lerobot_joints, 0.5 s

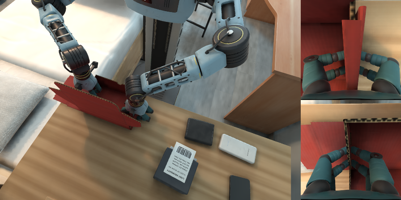R joints 66 37 -76 96 66 -88 -34, 500 -140 24, 10 0 -100, -1 100 0, 0, tips 18 -8 128, 19 5 127, -19 4 126, -19 -9 127. L joints 93 20 -117 83 97 -65 -30, 499 79 -4, 0 0 -100, 0 100 0, 8, tips 19 14 107, 19 -11 106, -19 -11 106, -19 14 107. Torso joints 650. Base. Camera 759 211 699, -44 -13 -89, -36 93 4
{"right_j1.pos": 65.5, "right_j2.pos": 37.1, "right_j3.pos": -75.6, "right_j4.pos": 96.2, "right_j5.pos": 66.2, "right_j6.pos": -87.9, "right_j7.pos": -33.8, "right_grip.pos": 0, "right_thumb_x.pos": 18.4, "right_thumb_y.pos": -7.9, "right_thumb_z.pos": 127.7, "right_index_x.pos": 18.6, "right_index_y.pos": 5.1, "right_index_z.pos": 126.6, "right_middle_x.pos": -18.6, "right_middle_y.pos": 4.4, "right_middle_z.pos": 126.2, "right_ring_x.pos": -18.6, "right_ring_y.pos": -8.6, "right_ring_z.pos": 127.0, "left_j1.pos": 93.3, "left_j2.pos": 20.3, "left_j3.pos": -116.5, "left_j4.pos": 82.9, "left_j5.pos": 96.7, "left_j6.pos": -65.2, "left_j7.pos": -29.7, "left_grip.pos": 7, "left_thumb_x.pos": 18.6, "left_thumb_y.pos": 13.5, "left_thumb_z.pos": 106.5, "left_index_x.pos": 18.6, "left_index_y.pos": -10.7, "left_index_z.pos": 106.1, "left_middle_x.pos": -18.6, "left_middle_y.pos": -10.7, "left_middle_z.pos": 105.9, "left_ring_x.pos": -18.6, "left_ring_y.pos": 14.1, "left_ring_z.pos": 107.0, "t1.pos": 650.3, "forward.pos": 0.0, "left.pos": 0.0, "turn_left.pos": 0.0}

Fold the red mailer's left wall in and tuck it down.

{"right_j1.pos": 64.9, "right_j2.pos": 36.9, "right_j3.pos": -76.0, "right_j4.pos": 95.4, "right_j5.pos": 65.8, "right_j6.pos": -87.1, "right_j7.pos": -34.2, "right_grip.pos": 0, "right_thumb_x.pos": 18.7, "right_thumb_y.pos": 7.3, "right_thumb_z.pos": 119.9, "right_index_x.pos": 18.6, "right_index_y.pos": -16.9, "right_index_z.pos": 112.4, "right_middle_x.pos": -18.6, "right_middle_y.pos": -16.3, "right_middle_z.pos": 113.0, "right_ring_x.pos": -18.6, "right_ring_y.pos": 13.5, "right_ring_z.pos": 113.8, "left_j1.pos": 93.3, "left_j2.pos": 20.3, "left_j3.pos": -116.5, "left_j4.pos": 82.8, "left_j5.pos": 96.6, "left_j6.pos": -65.1, "left_j7.pos": -29.9, "left_grip.pos": 5, "left_thumb_x.pos": 18.6, "left_thumb_y.pos": 13.3, "left_thumb_z.pos": 106.6, "left_index_x.pos": 18.6, "left_index_y.pos": -9.2, "left_index_z.pos": 105.0, "left_middle_x.pos": -18.6, "left_middle_y.pos": -10.5, "left_middle_z.pos": 105.6, "left_ring_x.pos": -18.6, "left_ring_y.pos": 13.0, "left_ring_z.pos": 106.9, "t1.pos": 649.9, "forward.pos": 0.0, "left.pos": 0.1, "turn_left.pos": 0.0}
